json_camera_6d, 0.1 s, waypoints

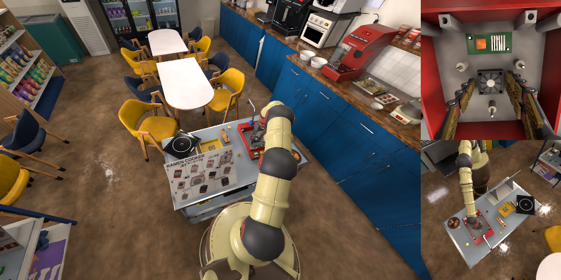R 378 -15 1232, 0 60 80, -97 19 -14, 62. Base. Head -19 53. Camera 1014, 0 -60 -80
{"arm": {"position": [0.378, -0.015, 1.232], "rotation": [0.235, 0.776, -0.585, -0.972, 0.187, -0.142], "gripper": 0.062}, "base": [0.000, 0.000, 0.000], "head": [-0.332, 0.923]}

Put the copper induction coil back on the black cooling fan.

{"arm": {"position": [0.377, -0.042, 1.197], "rotation": [0.229, 0.778, -0.585, -0.974, 0.182, -0.138], "gripper": 0.062}, "base": [0.000, 0.000, 0.000], "head": [-0.325, 0.924]}
